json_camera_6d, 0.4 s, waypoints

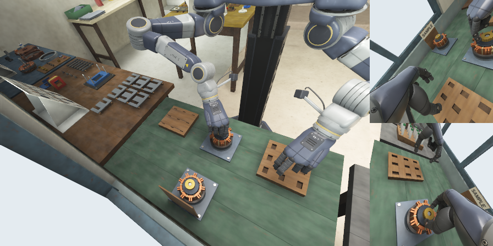R 142 30 655, 17 62 77, 27 72 -64, 15, tips 16 26 125, 15 68 125, 7 44 69, -9 41 62, -21 40 56. L 319 120 510, 17 61 77, 83 -51 22, 64, tips 15 -7 124, 23 -86 125, 6 -86 125, -10 -40 66, -21 -39 60. Base. Camera 1441, -17 -62 -77
{"right": {"position": [0.142, 0.030, 0.655], "rotation": [0.948, -0.314, 0.044, 0.268, 0.723, -0.637], "gripper": 0.015, "thumb": [0.016, 0.026, 0.125], "index": [0.015, 0.068, 0.125], "middle": [0.007, 0.044, 0.069], "ring": [-0.009, 0.041, 0.062], "little": [-0.021, 0.040, 0.056]}, "left": {"position": [0.319, 0.120, 0.510], "rotation": [-0.530, -0.601, 0.598, 0.830, -0.511, 0.223], "gripper": 0.064, "thumb": [0.015, -0.007, 0.124], "index": [0.023, -0.086, 0.125], "middle": [0.006, -0.086, 0.125], "ring": [-0.010, -0.040, 0.066], "little": [-0.021, -0.039, 0.060]}, "base": [0.000, 0.000, 0.000]}

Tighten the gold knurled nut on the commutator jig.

{"right": {"position": [0.143, 0.030, 0.656], "rotation": [0.949, -0.314, 0.043, 0.268, 0.723, -0.637], "gripper": 0.020, "thumb": [0.001, 0.024, 0.125], "index": [0.027, 0.070, 0.125], "middle": [0.007, 0.044, 0.068], "ring": [-0.009, 0.041, 0.062], "little": [-0.021, 0.040, 0.055]}, "left": {"position": [0.320, 0.120, 0.510], "rotation": [-0.530, -0.601, 0.598, 0.830, -0.511, 0.223], "gripper": 0.064, "thumb": [0.015, -0.008, 0.124], "index": [0.023, -0.087, 0.125], "middle": [0.006, -0.087, 0.125], "ring": [-0.010, -0.040, 0.065], "little": [-0.021, -0.039, 0.060]}, "base": [0.000, 0.000, 0.000]}
